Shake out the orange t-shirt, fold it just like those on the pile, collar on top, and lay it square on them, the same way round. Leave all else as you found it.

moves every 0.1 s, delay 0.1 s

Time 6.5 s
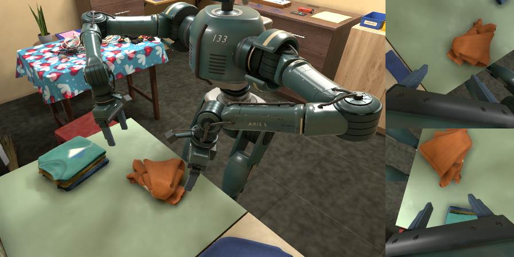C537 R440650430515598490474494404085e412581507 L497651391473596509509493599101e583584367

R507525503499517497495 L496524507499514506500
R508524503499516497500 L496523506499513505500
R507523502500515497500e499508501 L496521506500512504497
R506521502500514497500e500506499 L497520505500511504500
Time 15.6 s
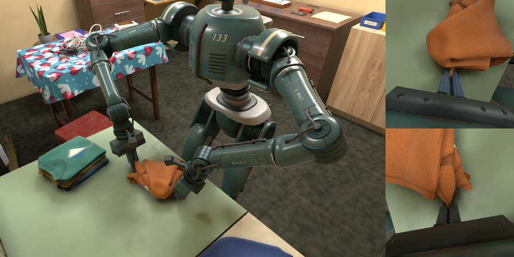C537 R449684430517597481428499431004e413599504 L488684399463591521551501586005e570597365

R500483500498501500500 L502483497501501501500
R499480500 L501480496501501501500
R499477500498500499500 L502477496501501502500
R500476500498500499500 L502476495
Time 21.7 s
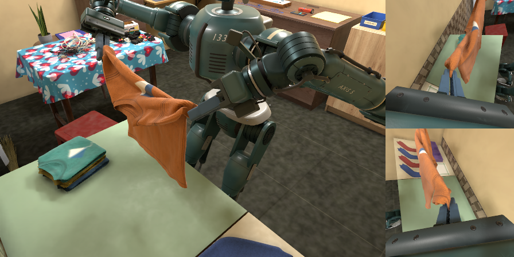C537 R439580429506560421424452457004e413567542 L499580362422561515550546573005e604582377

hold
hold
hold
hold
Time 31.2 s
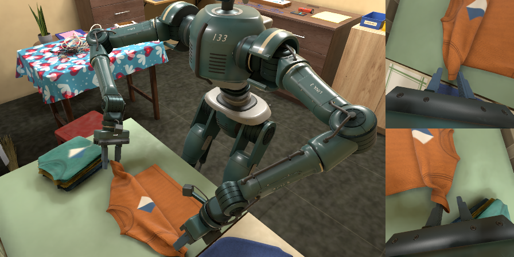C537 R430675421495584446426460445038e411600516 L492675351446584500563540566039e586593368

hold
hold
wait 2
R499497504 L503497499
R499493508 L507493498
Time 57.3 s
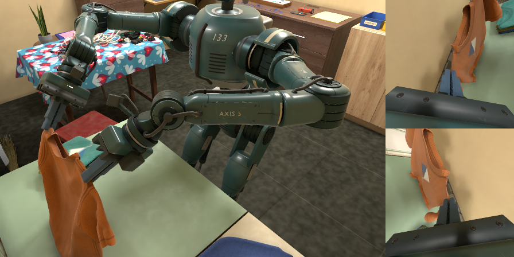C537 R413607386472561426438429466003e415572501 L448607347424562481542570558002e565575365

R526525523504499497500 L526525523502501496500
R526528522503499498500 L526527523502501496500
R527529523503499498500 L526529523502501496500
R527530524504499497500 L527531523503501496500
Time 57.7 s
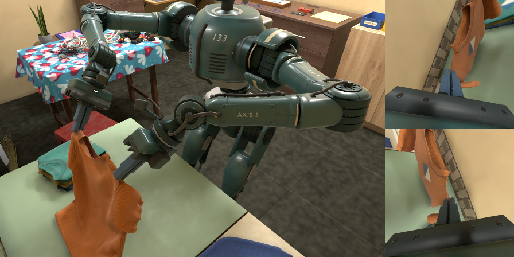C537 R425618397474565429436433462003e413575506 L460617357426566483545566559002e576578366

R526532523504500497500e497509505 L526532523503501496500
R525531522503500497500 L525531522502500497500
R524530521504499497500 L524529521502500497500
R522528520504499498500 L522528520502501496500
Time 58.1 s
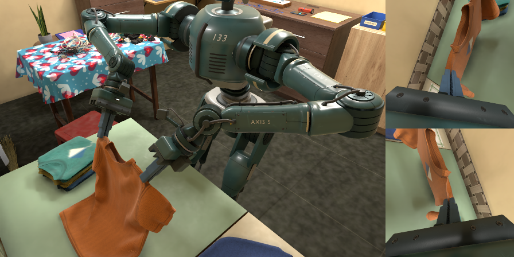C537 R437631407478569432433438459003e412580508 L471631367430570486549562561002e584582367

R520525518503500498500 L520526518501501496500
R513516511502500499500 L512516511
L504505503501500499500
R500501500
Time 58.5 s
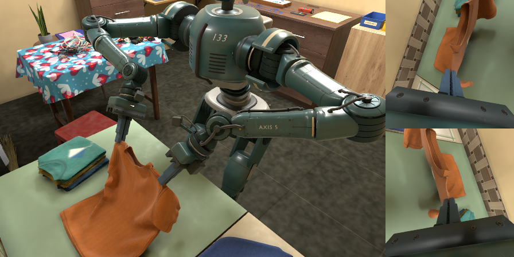C537 R445641414480573435432442456003e411585509 L479641375433573488552559562002e589586369

hold
hold
hold
hold
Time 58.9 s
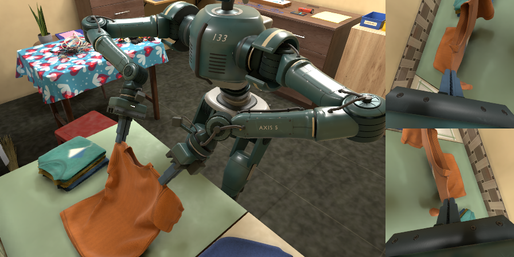C537 R445641414480573435432442456003e411585508 L480641375433573489553558562002e589586369

hold
hold
hold
hold
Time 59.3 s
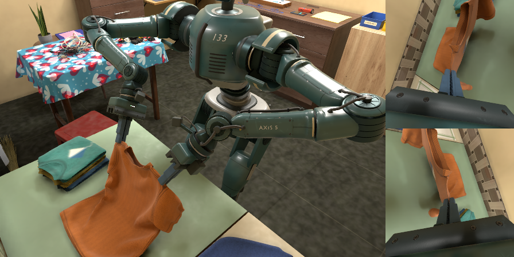C537 R445641414480573435432442456003e411585508 L479641375433573489553558562002e589586369

hold
hold
hold
hold
hold
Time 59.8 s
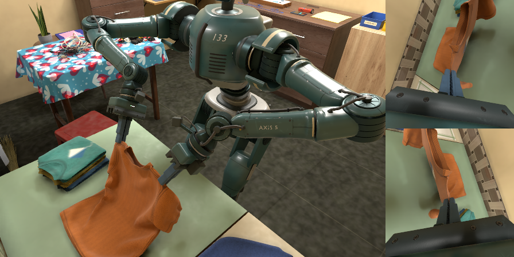C537 R445641414480573435432442456003e411585509 L479641375433573489553558562002e589586369

hold
hold
hold
hold
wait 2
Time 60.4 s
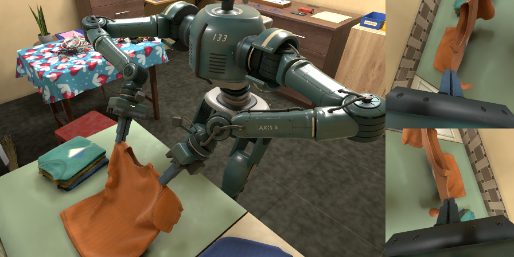C537 R445641414480573435432442456003e411585508 L479641375433573489553558562002e589586369

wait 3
R503500502501500499500 L503500503500500499500
R506500505502500498500 L507500506501500498500
R511500510502499498500 L511500510502501498500
R515501514503499497500e500495502 L515501513503501497500e511497504
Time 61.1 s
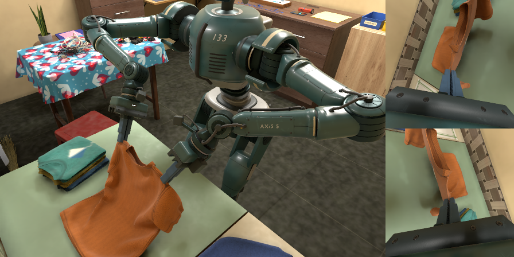C537 R446641415481575436431444454003e411585508 L481641376434575489554556563002e590586369

R519501517504499496500 L519501516504501495500
R521501518505499495500 L520500519504501494500
R522500519505499495500 L521501520504501494500
R521500519505499495500 L521501519504501495500
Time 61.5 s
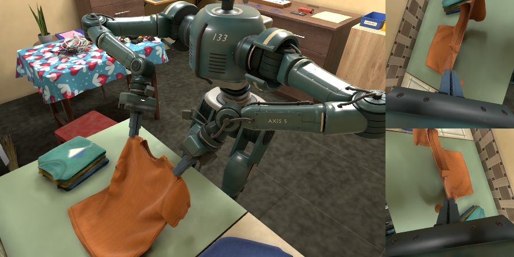C537 R455641423487579440429451450003e411583509 L490641384440580495559549565002e595585371

R520501517505499496500 L520501517504501495500
R517501515504499497500 L517500515503501496500
R513500511503499497500e500496500 L512500511502501497500
R508500507 L508500508502501498500
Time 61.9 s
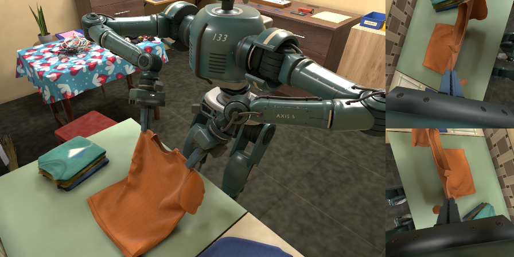C537 R463641430493583445427458446003e411583509 L498641391445583499562542566002e600586374

R504500503501500499500 L504500503
hold
hold
L500501500500500499500
hold
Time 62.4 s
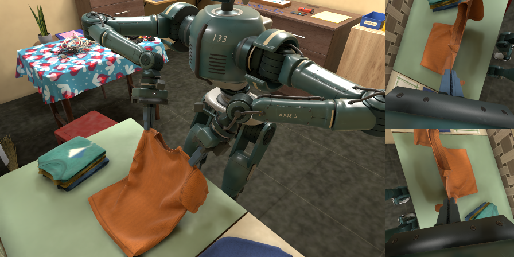C537 R464641431494584446426460446003e411582509 L499641392446584501563540566002e602587375

L500500500
hold
hold
L500499500
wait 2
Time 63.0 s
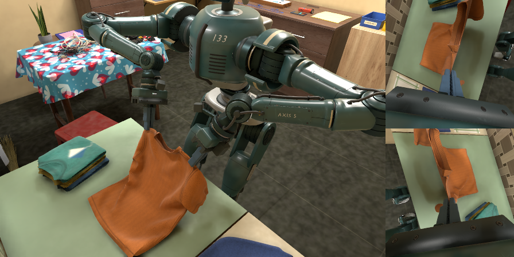C537 R464641431494584446426460445003e411582509 L499641392447585501564539566002e601587375

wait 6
R500501501502499501500 L500501501499501499500
R501502501503497502500 L500501501498502497500
R501502500506495503500 L501502501497505495500
R501503500508494504500 L500503501495507493500e485490493
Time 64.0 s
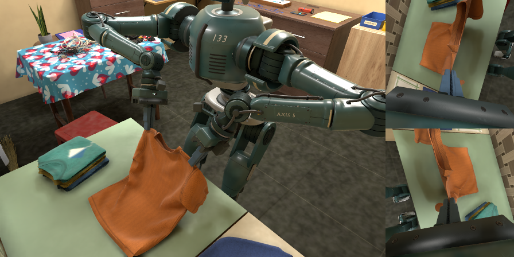C537 R465642432494585448428460443003e412582508 L499641392448586500565539565002e600586374

R501504500510492505500 L501504500494508490500
R501505501512491506500 L500504500493509489500
R501504501513490506500 L501505501492510488500
R501504501513490506500 L501504501491510488500
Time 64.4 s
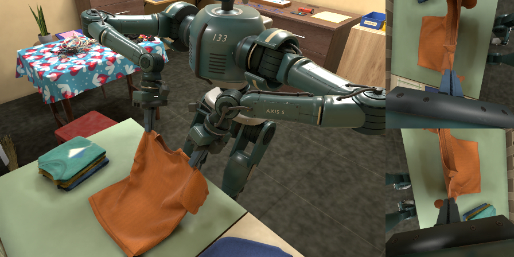C537 R465644432492591460438465430003e414578502 L500643393460592498577535553002e593582370

R501504501512490506500 L501504501492509488500
R501504501512490506500 L500504501492509489500
R500504501511492506500 L500503501493509490500
R500503501509493505500 L501502500494508491500
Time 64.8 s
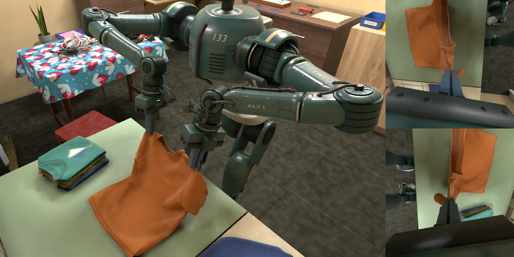C537 R465645432489597477453474416003e418575494 L500645393476597491589526537002e581579367

R501502500506495504500 L501502500496505494500
R500501500504497502500 L500502500498503496500
R500500500502498501500 L500501500499501498500
hold
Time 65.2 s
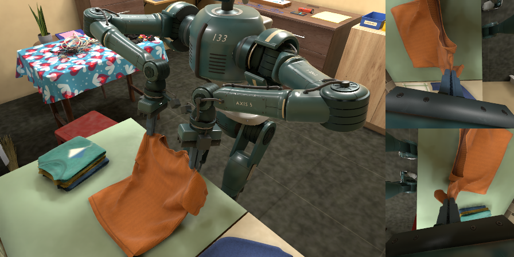C537 R465646432484598486461481410003e420574489 L500646393484598486594519528002e574577366

R500500500
hold
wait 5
R500501500499502499500 L501501500501499501500
R500503501498503498500 L501503500502498502500
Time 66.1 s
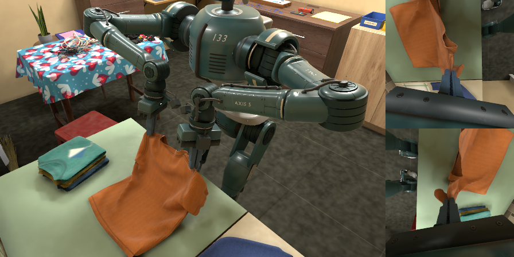C537 R465646432484598486462481410003e420574489 L500646393485598486594519527002e573577366

R500505502497504496500 L502505500504496503500
R500507503495506495500 L502507500506494504500
R501508503494508494500e492508512 L503508500507492506500
R501509503493509493500e491508515 L504509500508491506500
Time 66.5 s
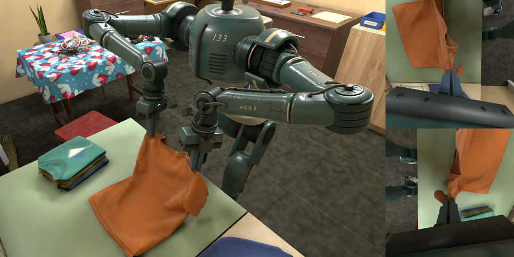C537 R465648433488598482455479413003e418576492 L501648393481598491592521534002e578579366

R501510503493509492500e491512516 L504510500509491506500
R501511503493509492500e490514518 L503511501509491506500
R501510503494508493500e493512514 L503510501508492505500
R502510503495507494500 L503510502507493504500
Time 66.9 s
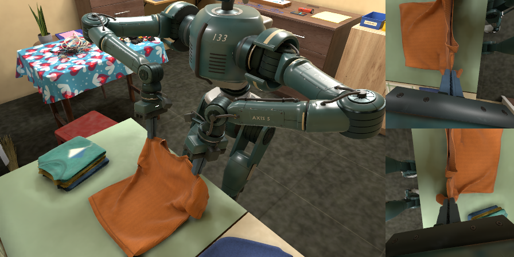C537 R466653434496596473441476423003e415581499 L502652393473596500584524549002e586583368

R505510500496506494500 L500510505506494504500
R508510497496505494500 L498510509505495503500
R511509494497505495500 L495509512505495503500
R514509491497505495500 L493509515505495503500
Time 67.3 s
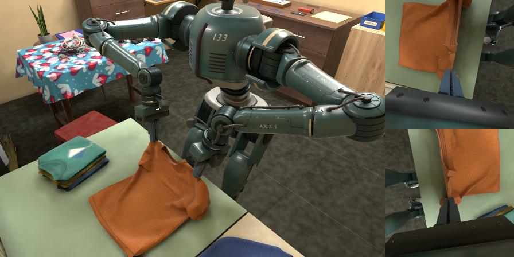C537 R468657434502594466432477430003e413586502 L503656396467594506577523559002e590586369

R516510490497505496500 L493510517505495502500
R516511491497504496500 L493511517504496502500
R514511494498503497500 L496511515503497502500
R512511498 L499511511502498501500
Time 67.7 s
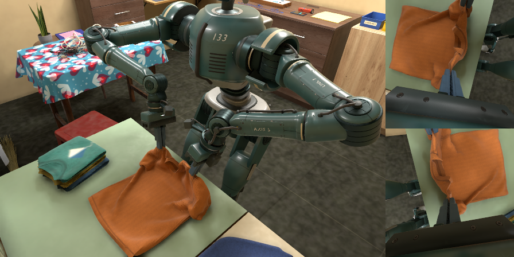C537 R475661430506592462426479436003e415592498 L500661403463592511572521566002e585588367

R510513503499501499500 L503513509
R508515506 L507515508
R508516508 L508516508
R509515507 L508515507
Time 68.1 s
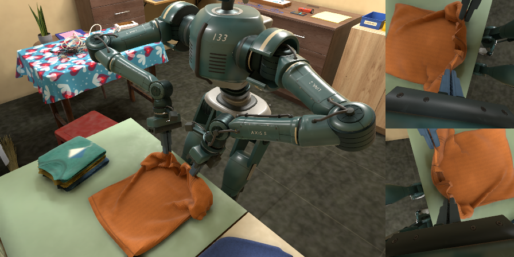C537 R479667431507592461424479438003e416598496 L501667407463592512571520567002e584591367

R507513506e503506496 L508513506
R505509505e502503497 L506509504
R502505503e501502499 L503505502
R501502501e501503500
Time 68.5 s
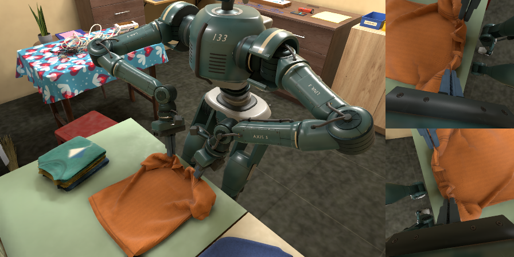C537 R482672433507592461424479438003e417601495 L504672410463592512571520567002e585593367

hold
hold
R500502502500500501500 L501502500499500500500
R500505504501500502500 L503505500498500500500
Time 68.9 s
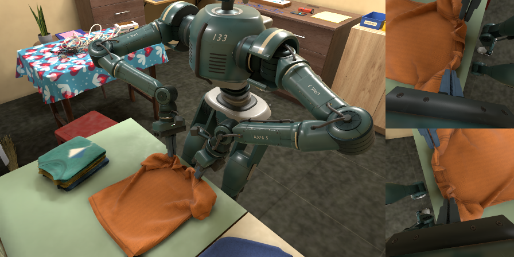C537 R482673434507592461424479438003e418602495 L504672410463592512571520567002e585594367

R501508506501500504500 L506508500497499500500
R501510508501501505500 L509510500496499500500
R501510510501501504500 L510510500495499499500
R501509510501501504500 L510509500495499499500
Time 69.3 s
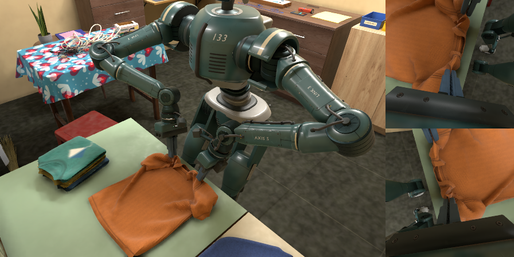C537 R482676436502592462425476438003e419604493 L506676410462592507570523567002e585595368

R501507509501502504500 L509506499496498500500
R501505509501503503500 L509504498497497500500
R500504510501504502500 L510504498498496499500
R499504510501504502500 L510504498498495499500
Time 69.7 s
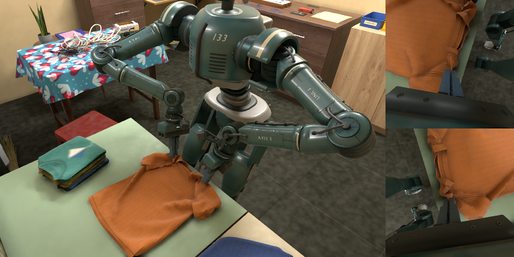C537 R483679440496593463424473440003e420607492 L511678409463593501569527568002e587597369

R499504511501505502500 L510503498498495499500
R499503511501506502500 L511503498498495499500
R499503510501505501500 L510503498498495499500
R499502508501504501500 L508503498499495499500
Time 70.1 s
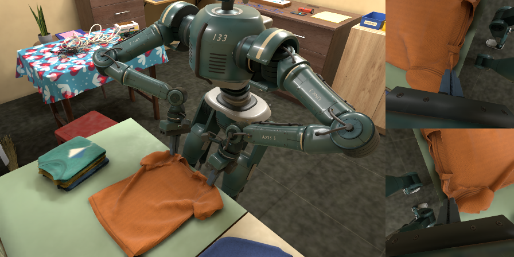C537 R482681445491593465421472446003e421610493 L515680409465593495564528572002e590598370

R499501506501503501500 L505502499
R500501503501502501500 L503501499500498500500
R500501502500502500500
R500500501500501500500 L501500500
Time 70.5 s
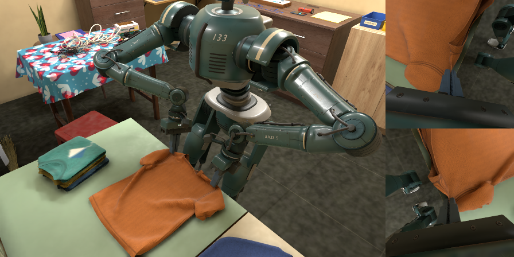C537 R482681448488594467419472449003e421611493 L518681408466594493560528575002e591599370

R500500500
hold
hold
hold
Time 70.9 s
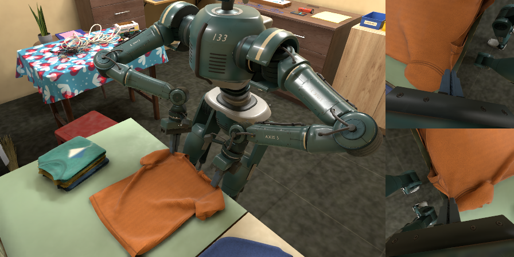C537 R482681448488594467418472450003e421611493 L518681408466594493560528575002e592599370

R500500500500500500527 L500500500500500500527
hold
hold
hold
hold
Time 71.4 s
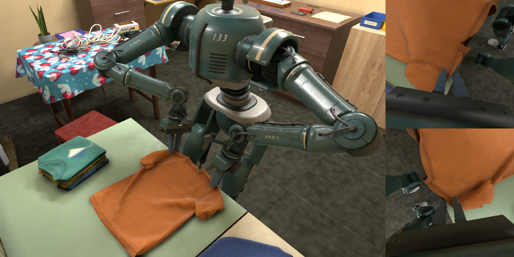C537 R482681448488594467418472450021e421611493 L518681408466594493560528575021e592599370

hold
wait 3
R499497500501499500500 L499497499501498499500
R498493500502497500500 L497494498502497498500
R496488500503495500500 L495489498504495496500
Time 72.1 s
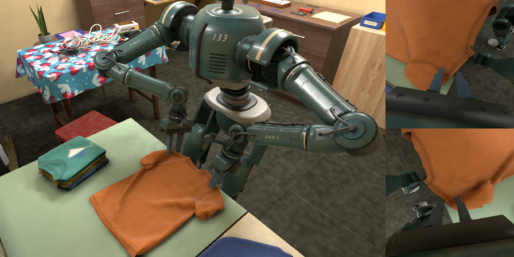C537 R482681448488594467419472449030e421611493 L518680408466594493559527576029e591598370

R495485501504494500500 L494485497505494495500
R495482501504492500500e494477500 L493482497506492495500e492489496
R494480500505491500500 L492480496506490495500e489487495
R493480500505491501500 L491480496505490496500e490490496
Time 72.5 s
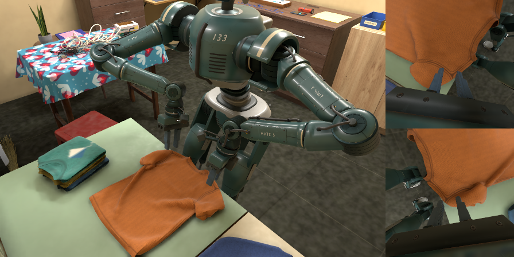C537 R480675448491595471424475440030e419603493 L515674407473596497554518582029e589595369

R494482501504490500503 L489481495504490497503
R494484501504490500500 L488483495502489498500
R493485501504489500500 L486483495501489498500
R493486502503488500500 L483484495502488498500
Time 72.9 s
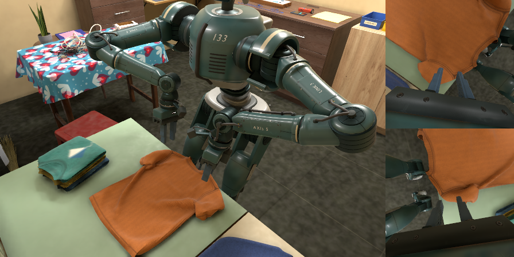C537 R477667448494597476434478428033e416594495 L511666404478598498541511591032e584592367

R492486502503487501500 L480483495502487499500
R491485502504486501500 L477482496502486499500
R491484502504484501504 L475481496502484499504
R491485503504483501500 L472481496501484499500
